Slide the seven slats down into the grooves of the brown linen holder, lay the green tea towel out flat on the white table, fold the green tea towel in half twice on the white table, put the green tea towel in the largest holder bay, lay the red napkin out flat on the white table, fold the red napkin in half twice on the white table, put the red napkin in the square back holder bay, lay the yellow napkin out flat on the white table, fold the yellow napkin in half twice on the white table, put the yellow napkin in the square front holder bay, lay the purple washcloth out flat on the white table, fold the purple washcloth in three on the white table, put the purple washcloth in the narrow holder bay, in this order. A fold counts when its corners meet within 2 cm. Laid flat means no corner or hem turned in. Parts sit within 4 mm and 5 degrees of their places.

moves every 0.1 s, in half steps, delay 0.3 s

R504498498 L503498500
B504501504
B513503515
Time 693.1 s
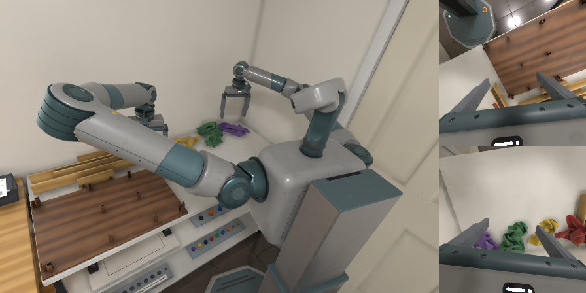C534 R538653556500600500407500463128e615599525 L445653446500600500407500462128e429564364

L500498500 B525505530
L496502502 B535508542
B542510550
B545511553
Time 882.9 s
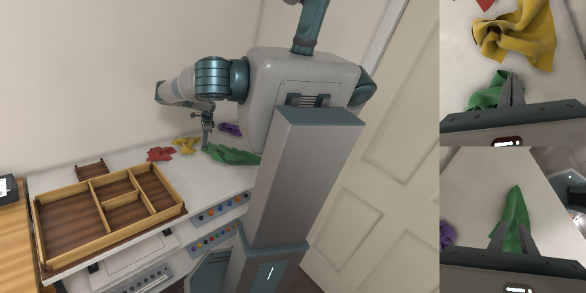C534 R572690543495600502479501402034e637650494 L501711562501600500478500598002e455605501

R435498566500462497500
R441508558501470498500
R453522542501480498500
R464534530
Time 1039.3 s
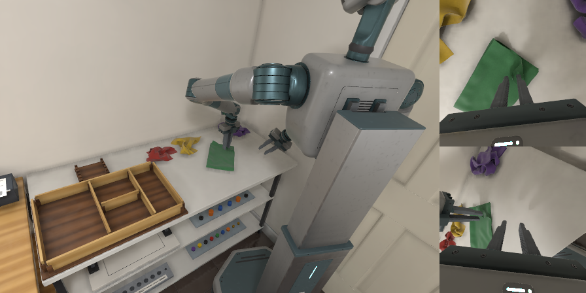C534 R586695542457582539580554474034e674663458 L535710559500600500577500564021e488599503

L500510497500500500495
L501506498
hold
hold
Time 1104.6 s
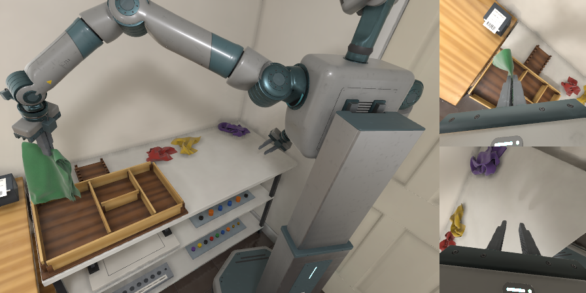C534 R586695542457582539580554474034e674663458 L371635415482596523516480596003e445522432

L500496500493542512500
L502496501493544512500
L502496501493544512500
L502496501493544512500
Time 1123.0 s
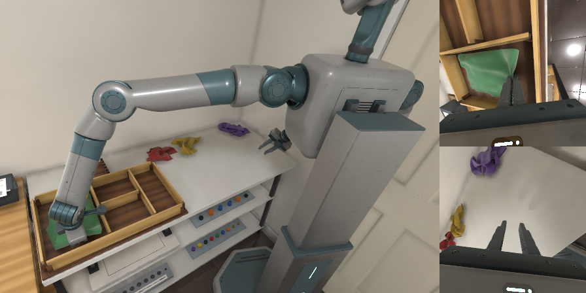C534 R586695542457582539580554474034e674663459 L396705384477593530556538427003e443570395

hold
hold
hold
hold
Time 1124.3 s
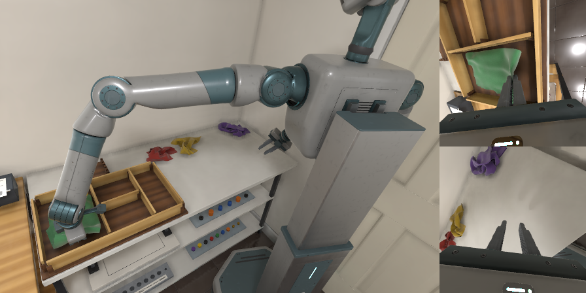C534 R586695542457582539580554474034e674663459 L394699385474590534555543428003e442567396

L477430530513500510500
L473428535514500511500
L471428538516500509500
L467428543516500509500
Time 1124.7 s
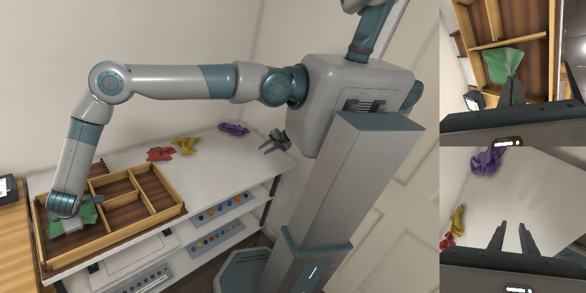C534 R586695542457582539580554474034e674663459 L391688389469586540553550432003e441559397

L469430544514500511500
L468428546514500511500
L466428545514500511500
L465426546514500511500
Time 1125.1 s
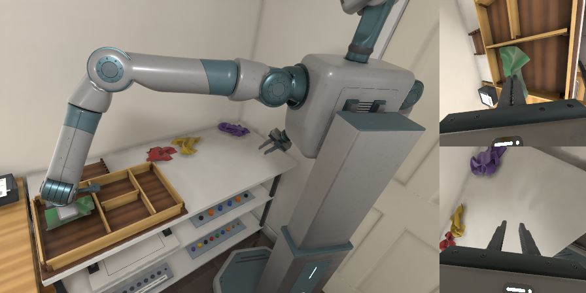C534 R586695542457582539580554474034e674663459 L385676396464581546550558436003e441551399

L465428546514500511500
L466428545514500511500e504466498
L467428543514500511500
L468434541513500510500
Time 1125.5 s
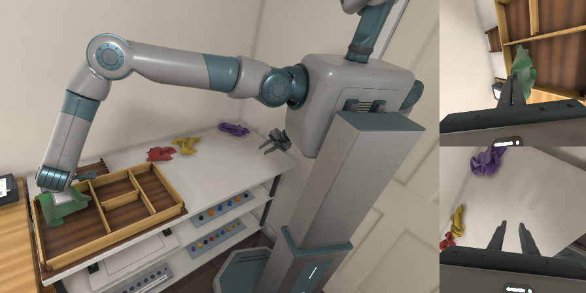C534 R586695542457582539580554474034e674663459 L379665403459575552546566441003e441544400

L470438543513502510500
L469444544511502508500
L469446544510500507500
L469446544510500507500
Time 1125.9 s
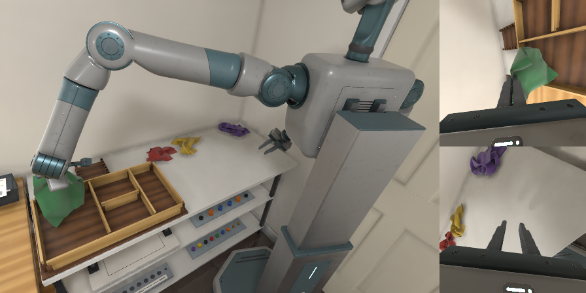C534 R586695542457582539580554474034e674663458 L373654411455569557542573446003e442538401

L472446544510500507500
L473448542510500507500
L470450543508500506500
L470456543508500506500
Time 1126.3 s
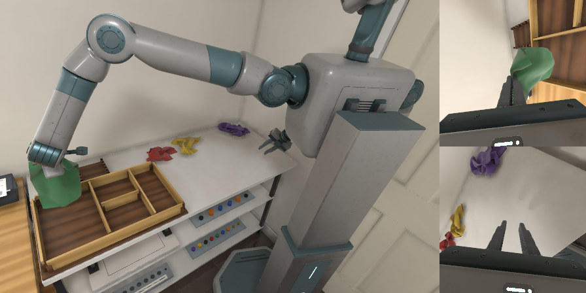C534 R586695542457582539580554474034e674663458 L367645419453563561539577450003e443533401

L467466543506500505500
L469476544505500504500
L467484543505500504500
L470490543
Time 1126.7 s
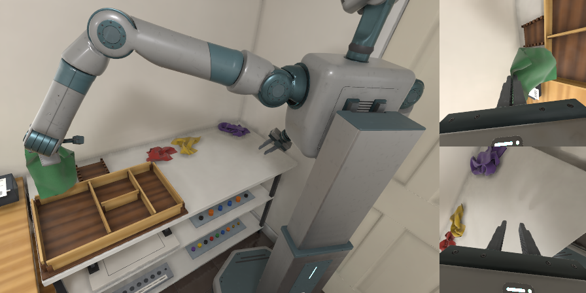C534 R586695542457582539580554474034e674663458 L362637426451559564536581453003e444530402

L470492543503500502500
L469494544503500502500
L467494543503500502500
L467494543503500502500
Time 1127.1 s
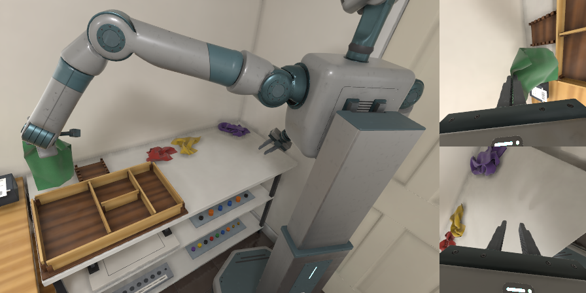C534 R586695542457582539580554474034e674663458 L356635434450557565535582455003e443531402

L467494543503500502500
L470494543505500504500
L472494539
L479494531
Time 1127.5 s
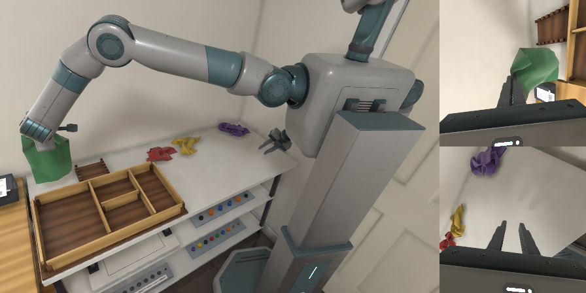C534 R586695542457582539580554474034e674663458 L350635441450556566534583456003e442534403

L486494522
hold
L499494504
hold
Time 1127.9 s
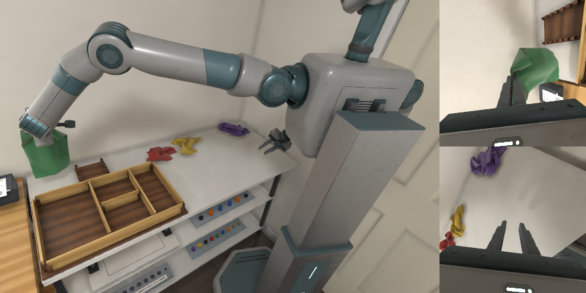C534 R586695542457582539580554474034e674663458 L345635448449554567533584457003e441539403

hold
hold
hold
hold
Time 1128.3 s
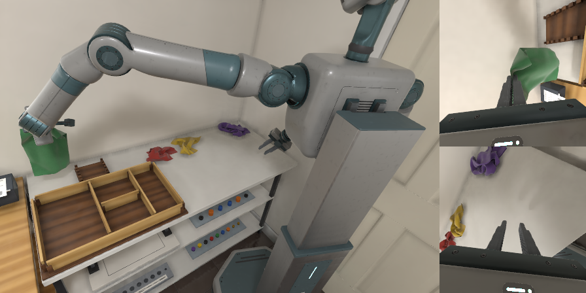C534 R586695542457582539580554474034e674663458 L344634449449554567533584457003e441540403

hold
hold
hold
hold
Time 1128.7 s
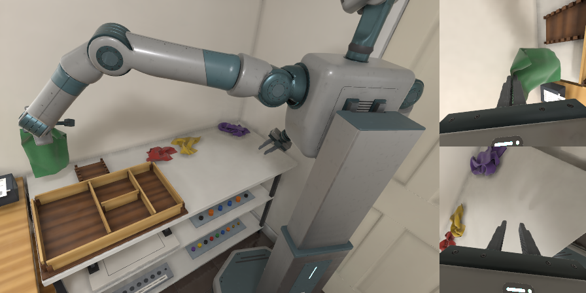C534 R586695542457582539580554474034e674663458 L344635449449554567533584457003e441540403

hold
hold
hold
hold
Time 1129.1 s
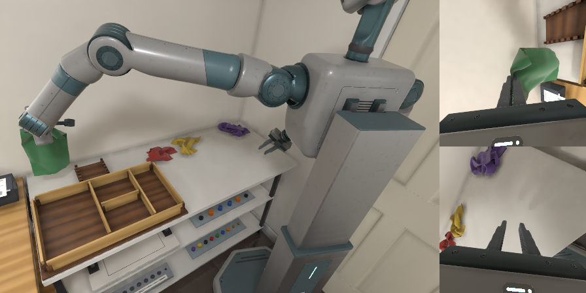C534 R586695542457582539580554474034e674663458 L344635449449554567533584457003e441540403

hold
hold
hold
hold
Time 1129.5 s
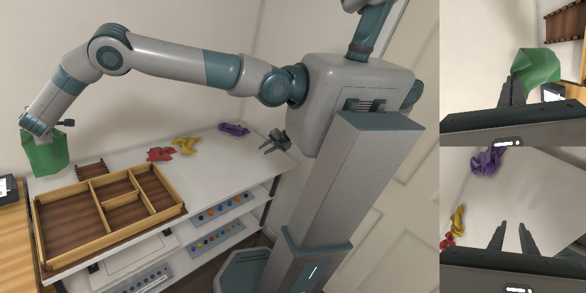C534 R586695542457582539580554474034e674663458 L344635449449554567533584457003e441540403

hold
hold
L504502498
L507512498
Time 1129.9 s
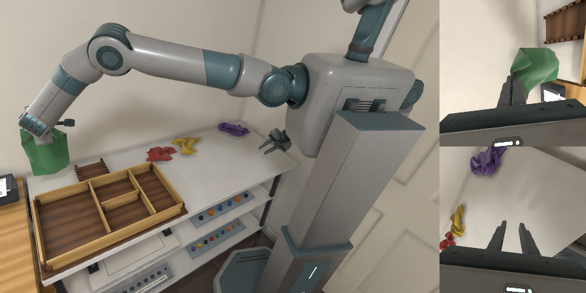C534 R586695542457582539580554474034e674663458 L344634449449554567533584457003e441540403

L510526497
L511538496
L512546494
L512550491
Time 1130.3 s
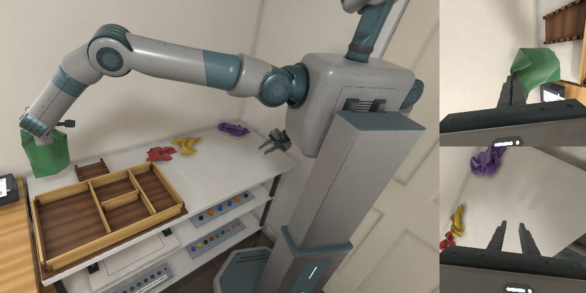C534 R586695542457582539580554474034e674663458 L344636449449554567533584457003e441540403

L514550491
L517546488
L521534479
L525524471
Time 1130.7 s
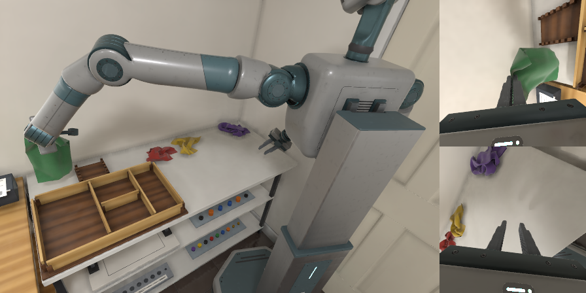C534 R586695542457582539580554474034e674663458 L345644448449554567533584457003e441546403

L531514463
L533510460
L533506457
L533506457
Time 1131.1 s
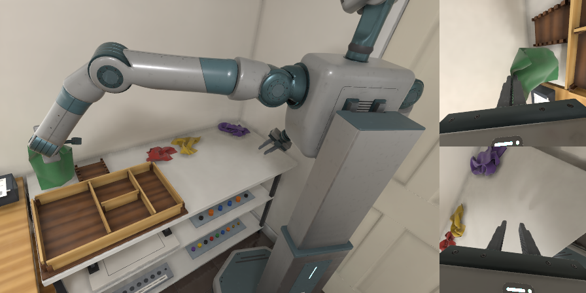C534 R586695542457582539580554474034e674663458 L348650445449554567533584457003e440550402

L534504458
L534506458
L533508460
L532512461
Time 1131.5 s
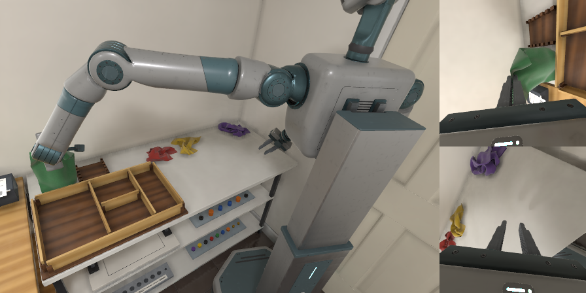C534 R586695542457582539580554474034e674663458 L354652438449554567533584457003e441549401

L528516463498500499500
L525520467
L524522468497500498500
L525522471
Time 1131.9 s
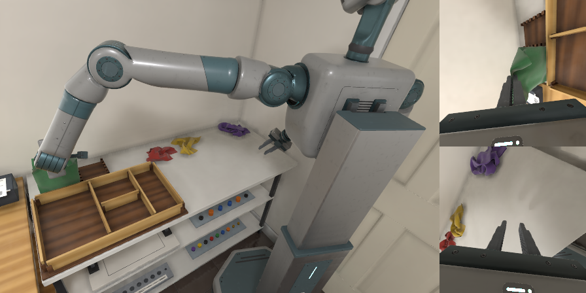C534 R586695542457582539580554474034e674663458 L359654432449554567533584457003e441548401

L524522468497500498500
L524524468
L526524469497500498500
L525524471
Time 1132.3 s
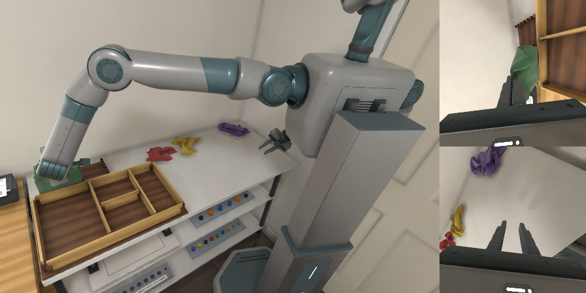C534 R586695542457582539580554474034e674663458 L363658427450556566534583456003e441550401

L525524471497500498500
L522526471497500498500
L521528473497500498500
L519532475495500496500
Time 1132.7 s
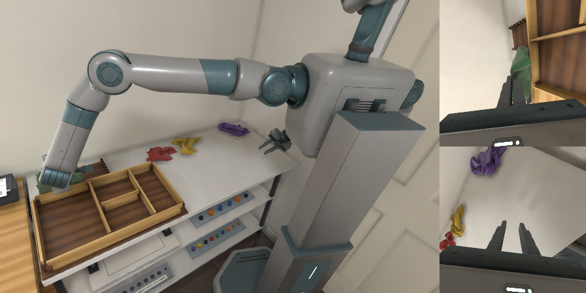C534 R586695542457582539580554474034e674663458 L366663422450557565535582454003e441552400

L519534475495498496500
L518534476495498496500
L518534476494500498500
L520534477494500498500
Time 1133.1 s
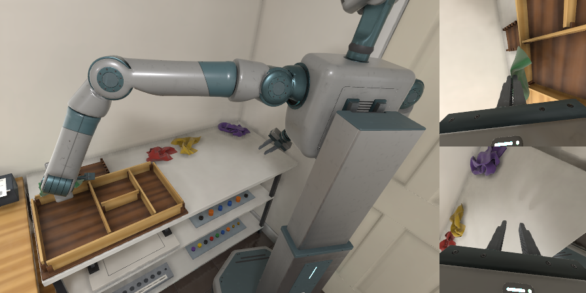C534 R586695542457582539580554474034e674663458 L370668417452560564537580452003e441555399

L520532477495500496500
L517528478
L513522483497500498500
L513516487
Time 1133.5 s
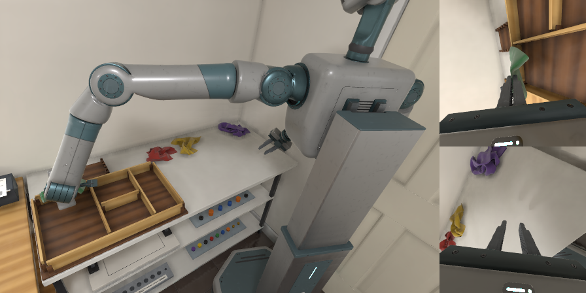C534 R586695542457582539580554474034e674663458 L372675414453563562538578450003e441559398

L508508493
hold
hold
hold
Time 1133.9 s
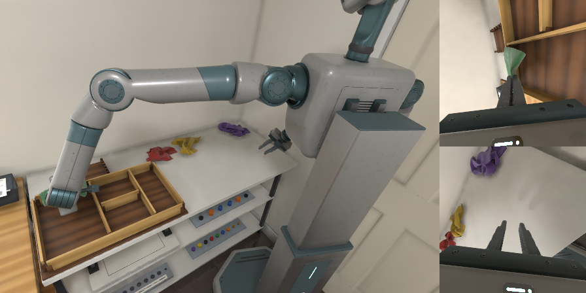C534 R586695542457582539580554474034e674663458 L374679411454565561539576449003e441562397

L504502495495500496500
L506508492492500494500
L508518489484500488500
L511526486478500483500
L512530481471500478500
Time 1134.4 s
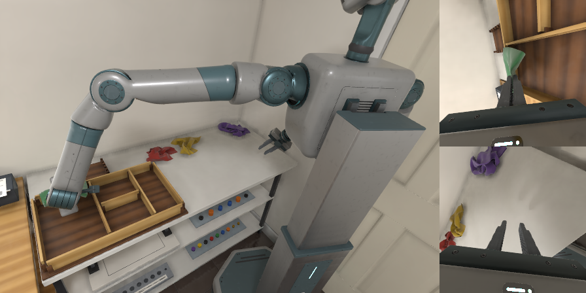C534 R586695542457582539580554474034e674663458 L375679411454565560540576448003e441563397

L514534478470500477500
L515534477470500477500
L515534477471500478500
L515530474473500479500
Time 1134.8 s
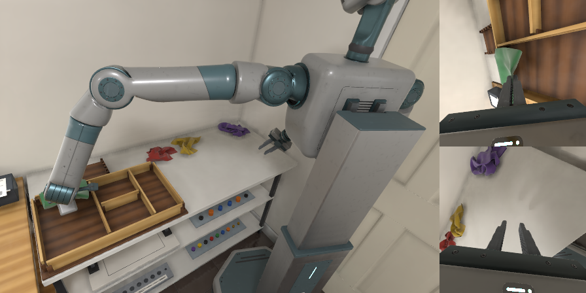C534 R586695542457582539580554474034e674663458 L376684409460575552546566440003e441561398

L515528474477500485500
L516526472480500487500
L518524473484500488500
L518524473484500488500
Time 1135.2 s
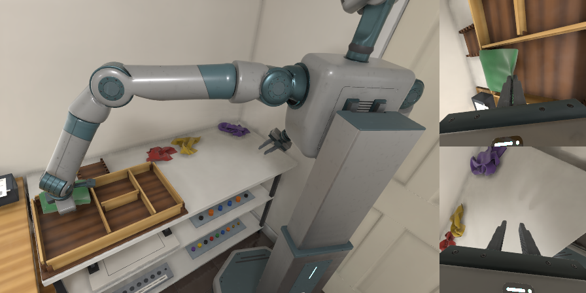C534 R586695542457582539580554474034e674663458 L378690405471587539554549431003e441560399

L518524473484500488500
L518524476484500491500
L517522478486500492500
L515518481490500493500
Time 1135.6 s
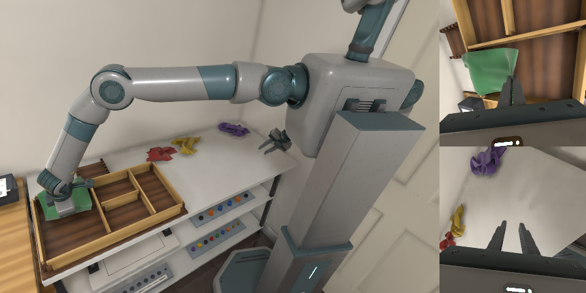C534 R586695542457582539580554474034e674663458 L380695401478593530557537426003e441562399

L511512486492500494500
L507504490
hold
hold
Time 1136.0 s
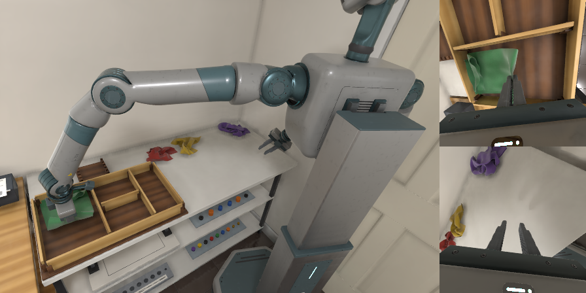C534 R586695542457582539580554474034e674663458 L383699398483596522559528424003e441565398

hold
L503492500502500501500
L503486500505500504500
L503474500510500507500
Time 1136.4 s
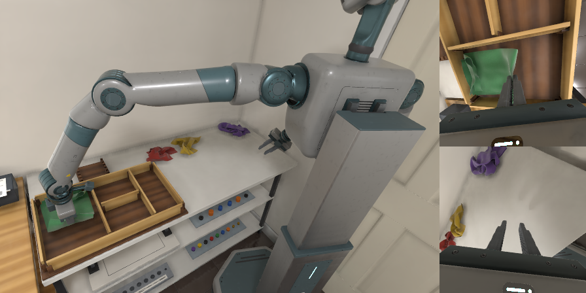C534 R586695542457582539580554474034e674663458 L383700397485597520559525423003e441565398

L503464500513500510500
L502456501516500512500
L502452504517500513500
L500452503517500513500
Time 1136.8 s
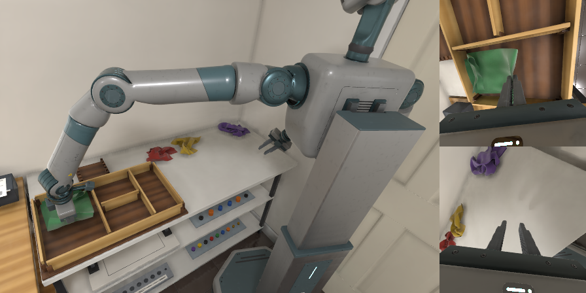C534 R586695542457582539580554474034e674663458 L383698397483596523558529424003e441564398

L498450503517500513500
L495452506517500513500
L492454511517500513500
L489456514517500513500
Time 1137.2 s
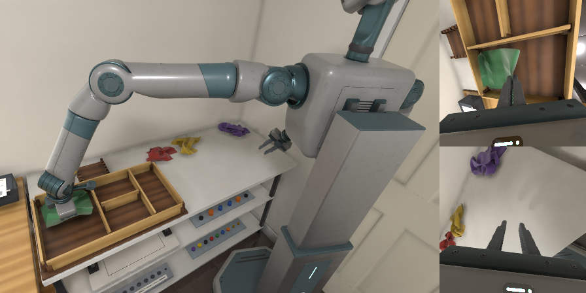C534 R586695542457582539580554474034e674663458 L383691398476592531556539427003e441558399

L485456519517500513500
L486456522517500513500
L485456523517500513500
L485456523517500513500
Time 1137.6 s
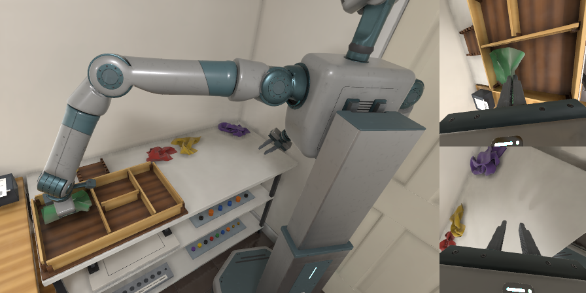C534 R586695542457582539580554474034e674663458 L381684399470587540553550431003e441554399

L486458522517500511500
L486462522517500511500
L485464523514500511500
L483468525513500510500
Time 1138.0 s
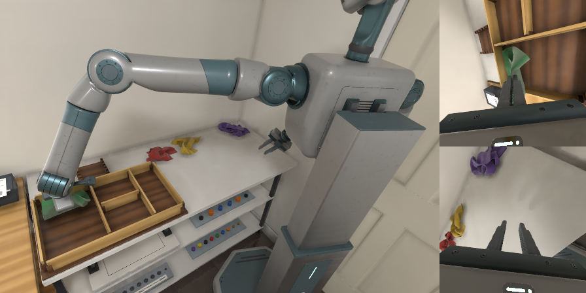C534 R586695542457582539580554474034e674663458 L378676404463579549548562438003e441552400

L483470525511500508500
L482472527511500508500
L482472527511500508500
L483472525511500508500
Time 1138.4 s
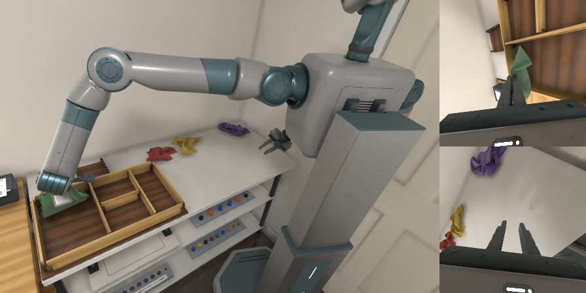C534 R586695542457582539580554474034e674663458 L375671408458573555545569443003e441551400

L485474523510500507500
L487478517508500506500
L490484513
L497490508503500502500
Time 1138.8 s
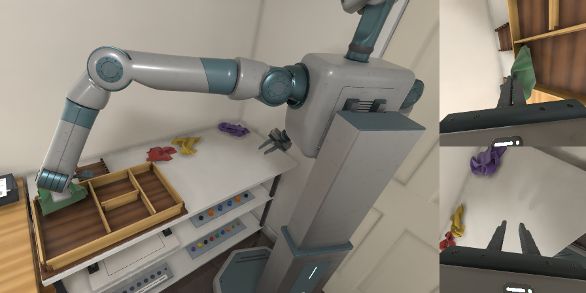C534 R586695542457582539580554474034e674663458 L372667412455567559541574447003e441550400

hold
hold
hold
hold
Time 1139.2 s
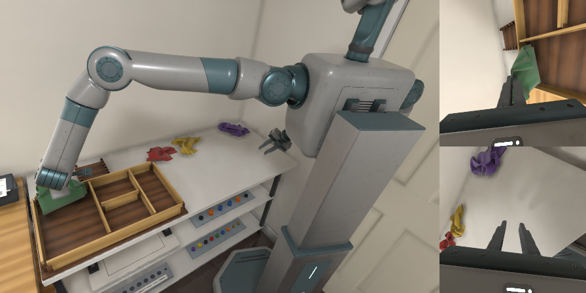C534 R586695542457582539580554474034e674663458 L370665415454565561540576449003e441550400

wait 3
L505498494
L508502489498500499500
L513508483497500498500
L518514476494502495500
L522518471492502494500
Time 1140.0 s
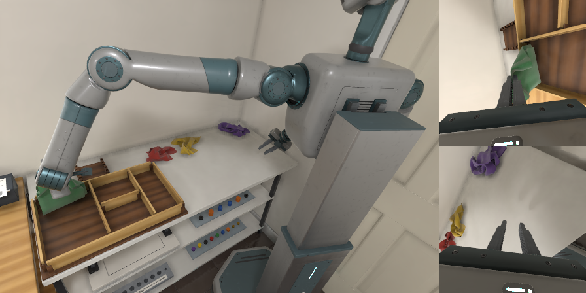C534 R586695542457582539580554474034e674663458 L370665415454565561540576449003e441550400

L525520471492500494500
L525522471492500494500
L526522469491500496500
L524522468489500494500
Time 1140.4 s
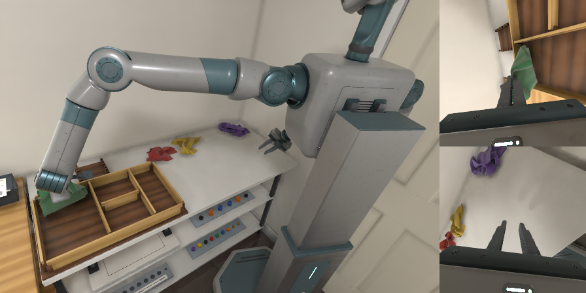C534 R586695542457582539580554474034e674663458 L373667411456568559541573446003e441551400

L523522467490500493500
L521524469490500493500
L520526470490500493500
L522528471489500492500
